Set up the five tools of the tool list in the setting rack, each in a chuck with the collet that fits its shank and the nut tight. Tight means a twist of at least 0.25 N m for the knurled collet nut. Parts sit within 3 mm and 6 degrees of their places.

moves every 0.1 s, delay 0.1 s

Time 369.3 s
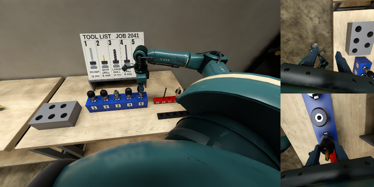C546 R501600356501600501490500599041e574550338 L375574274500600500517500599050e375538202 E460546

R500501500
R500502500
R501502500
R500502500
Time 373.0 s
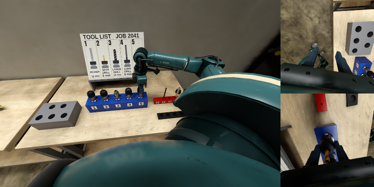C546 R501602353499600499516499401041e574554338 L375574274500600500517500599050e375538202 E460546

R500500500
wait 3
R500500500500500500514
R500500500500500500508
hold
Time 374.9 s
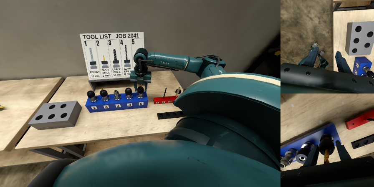C546 R503603355500600499599500511049e574554338 L375574274500600500517500599050e375538202 E460546

R500499500500445500500
R500499500500446500500e500495501
R499500500500446500500
R500500500500446500500
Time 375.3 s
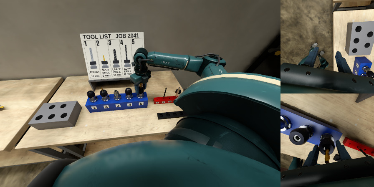C546 R502603356501600500560500580049e574552338 L375574274500600500517500599050e375538202 E460546

R500501500500445500500
R500500500500445500500
R500500500500446500500
R500500500500445500500
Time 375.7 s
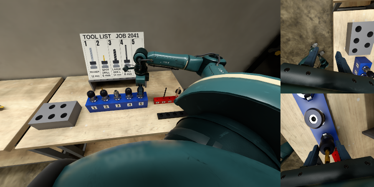C546 R501603356501600501483500599049e574552338 L375574274500600500517500599050e375538202 E460546

R500500500500446500500
R500500500500445500500
R500500500500445500500
R500500500500446500500
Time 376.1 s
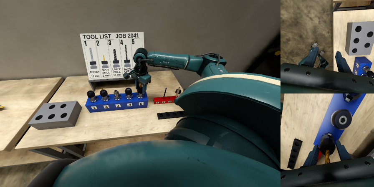C546 R500603355500600501417499555049e574552338 L375574274500600500517500599050e375538202 E460546

R500500500500446500500e500495501
R500500500500446500500
R500500500500446500500
R500500499500445500500
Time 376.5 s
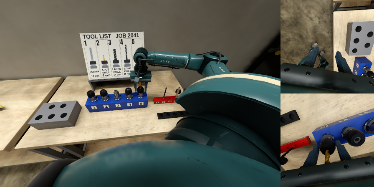C546 R500602354499600501402499478049e575550338 L375574274500600500517500599050e375537202 E460546

R501500500500445500500
R501500500500447500500
R500500500500456500500
R500500500500467500500
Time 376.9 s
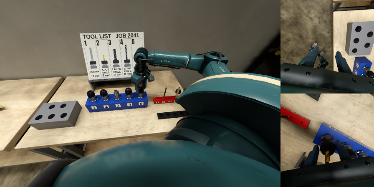C546 R501602353499600500444499417049e575550338 L375574274500600500517500599050e375537202 E460546

R500500501500482500500
R500500501500494500500
hold
R500500500500500500495
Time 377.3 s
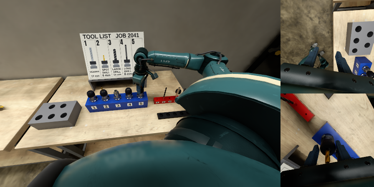C546 R501602353499600500458499409049e575550338 L375574274500600500517500599050e375537202 E460546

hold
R500500500500500500495
R500500500500500500495
hold
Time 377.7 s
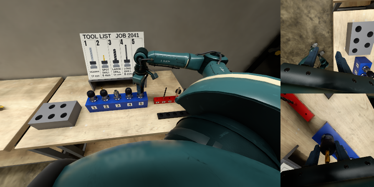C546 R501602353499600500458499409041e575550338 L375574274500600500517500599050e375537202 E460546

R500500500501501500495
hold
R500500501500500500495
hold
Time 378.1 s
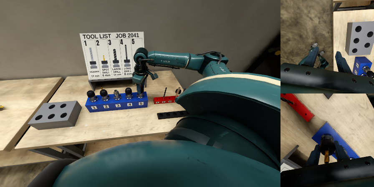C546 R501602353499600500458499409040e575550338 L375574274500600500517500599050e375537202 E460546

hold
R500500501500510500500
R499500501500523500500
R499500501500537500500
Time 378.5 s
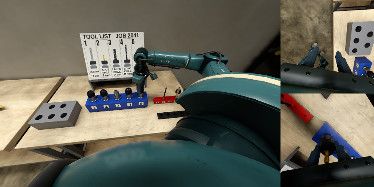C546 R500602353499600500444499417040e575550338 L375574274500600500517500599050e375537202 E460546

R499500501500544500500
R499500501500536500500
R500500501501525500500
R500500501501519500500
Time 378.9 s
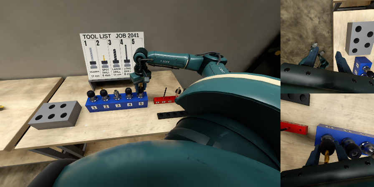C546 R500602353499600500411499455040e574551338 L375574274500600500517500599050e375537202 E460546

R500500501500518500500
R500500501500518500500e499497501
R500500501500517500500
R500500501500517500500
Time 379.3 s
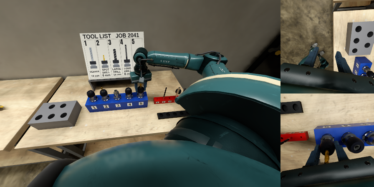C546 R499602354499600500402499479040e574550338 L375574274500600500517500599050e375537202 E460546

R500500501500518500500
R500500501500518500500
R500500501500517500500
R501500501500517500500
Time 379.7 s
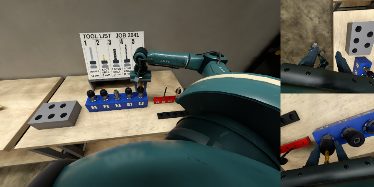C546 R499602354499600500400499504040e574550338 L375574274500600500517500599050e375537202 E460546

R501500501500520500500
R501500501500532500500
R501500501500545499500
R501500501500551499500
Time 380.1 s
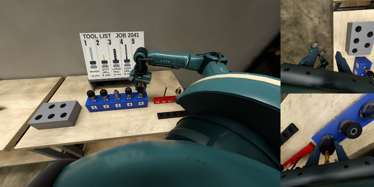C546 R499602355500600500412499548040e574551338 L375574274500600500517500599050e375537202 E460546

R501500501500552500500
R502500501500552500500
R502500500500552499500
R502500500500553499500
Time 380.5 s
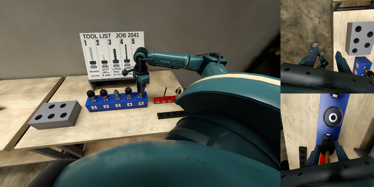C546 R500602356500600500470499595040e574551338 L375574274500600500517500599050e375537202 E460546

R502500500500552499500
R502500500500552499500e500498500
R502501500500552499500
R502501500500552500500
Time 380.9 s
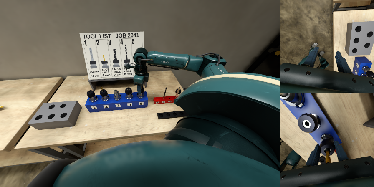C546 R501602356500600500544499590040e574552338 L375574274500600500517500599050e375537201 E460546

R502501500500552500500
R502501499500552499500
R502501499500552499500
R502501499500552500500
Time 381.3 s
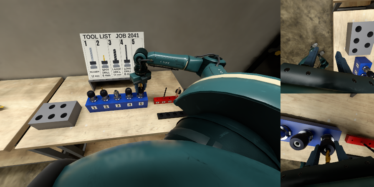C546 R502603355500600500594500534040e574553338 L375574274500600500517500599050e375538202 E460546

R501501499499552500500
R501501499499552500500
R501501499500552499500
R501501499500552500500e500499500
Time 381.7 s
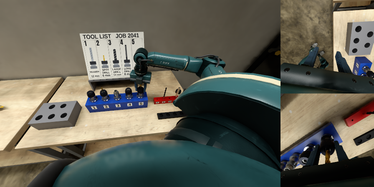C546 R502603354500600500591500458040e574554338 L375574274500600500517500599050e375537201 E460546

R501501499500551500500
R500501499499551500500
R500501499499550500500
R500501499500541500500
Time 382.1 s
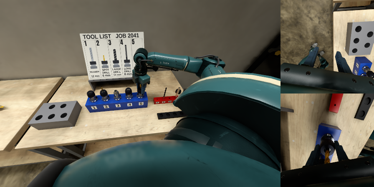C546 R502603353500600499538500407040e574554338 L375574274500600500517500599050e375537202 E460546

R500501499500529500500
R500501500500516500500
hold
R500501500500501500504
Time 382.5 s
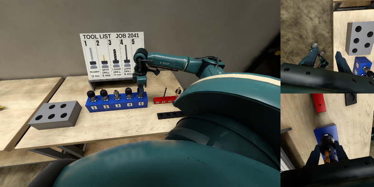C546 R502603353500600500511500401040e574555338 L375574274500600500517500599050e375537202 E460546

hold
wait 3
R500500500500499500515
R500500500500499500509
R499500500
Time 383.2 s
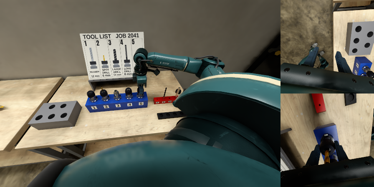C546 R502603353500600499510499401043e574555338 L375574274500600500517500599050e375538202 E460546

hold
R500500500500494500500
R500500500500484500500
R500500500500471500500
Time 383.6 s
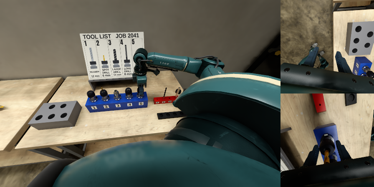C546 R502603353500600499517499402049e574555338 L375574274500600500517500599050e375537202 E460546

R500500501500459500500
R500500501500452500500
R500500500500449500500
R500500500500449500500e501495500
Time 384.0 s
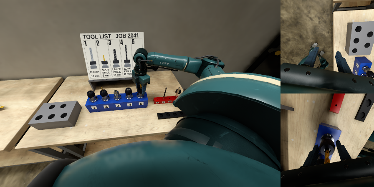C546 R502603354500600499571499430049e574554338 L375574274500600500517500599050e375537202 E460546

R500500500500448500500
R500500500500449500500
R500500500500449500500
R500500500500448500500
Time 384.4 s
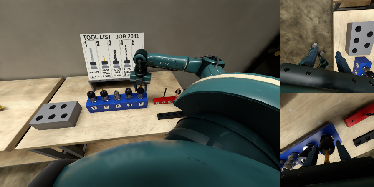C546 R503604355501600499600499499049e574554338 L375575274500600500517500599050e375538201 E460546

R500500500500449500500
R500500500500449500500
R500499500500449500500
R500499500500448500500
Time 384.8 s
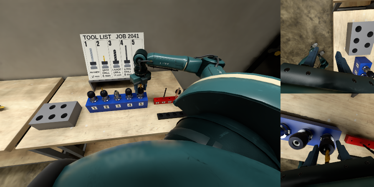C546 R502604355501600500579499562049e574554338 L375575274500600500517500599050e375538201 E460546

R500500500500448500500
R500501500500449500500
R500500500500449500500
R500500500500449500500
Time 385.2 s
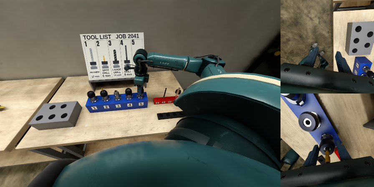C546 R501604356501600501504499600049e574553338 L375575274500600500517500599050e375538201 E460546

R500500500500449500500
R500501500500449500500
R500500500500449500500e501495501
R500500500500448500500
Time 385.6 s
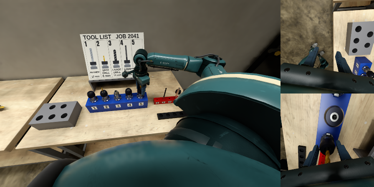C546 R500604355500600501434499575049e574552338 L375575274500600500517500599050e375538201 E460546

R500500500500448500500
R499500500500449500500
R500500500500449499500
R500500500500449499500
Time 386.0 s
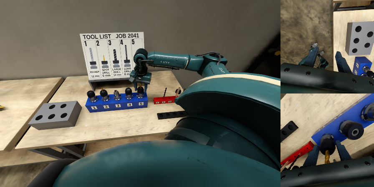C546 R499603355499600501402499518049e575551338 L375574274500600500517500599050e375538202 E460546

R500500500500449500500
R500500500500448500500
R500500500500449500500
R500500500500455500500
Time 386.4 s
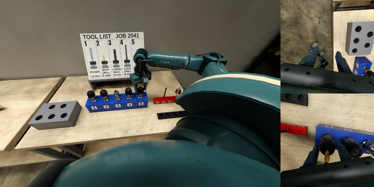C546 R500603353499600501423500437049e575551338 L375574274500600500517500599050e375538202 E460546

R500500500500464500500
R500500500500477500500
hold
R500500500500498499500
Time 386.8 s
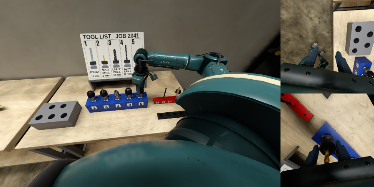C546 R500603353499600500459500409049e575551338 L375574274500600500517500599050e375538202 E460546

hold
R500500500500500500495
hold
R500500500500500500495
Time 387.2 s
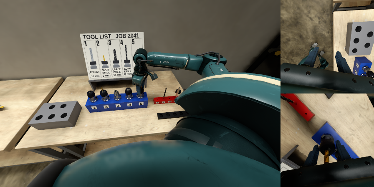C546 R500603353499600500459500409044e574551338 L375574274500600500517500599050e375538202 E460546

hold
R500500500500500500495
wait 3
R500500500500500500504
hold
hold
R500500501500511500500
R500500501500523500500
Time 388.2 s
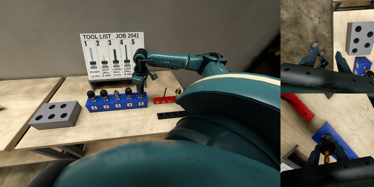C546 R500603353499600500458500409040e574551338 L375574274500600500517500599050e375538202 E460546

R500500500500536500500e501497500
R500500500500544500500
R500500501500536500500
R500500501500524500500
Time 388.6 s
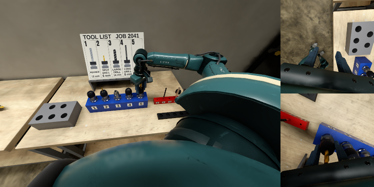C546 R500604353500600500417500444040e574551338 L375575274500600500517500599050e375538201 E460546

R500500501500519500500
R500500501500517500500
R500500501500517500500
R501500501501519500500
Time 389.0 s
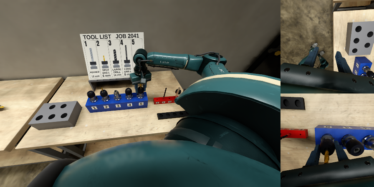C546 R499604354500600500405500469040e574551338 L375575274500600500517500599050e375538202 E460546

R501500501501531500500
R501500501500544500500
R501500501500550500500
R501500501500551500500
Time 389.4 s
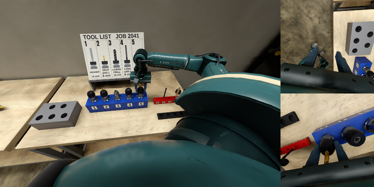C546 R499604354500600501402500521040e574552338 L375575274500600500517500599050e375538202 E460546

R501500501500552500500
R501500501500552500500
R501500501500551500500
R501500500500551500500e501498500
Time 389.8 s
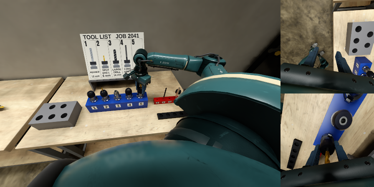C546 R500604356500600500444500583040e574553338 L375575274500600500517500599050e375538201 E460546

R501500500500551500500
R502500500500552500500
R501500500500552499500
R501500500500552499500
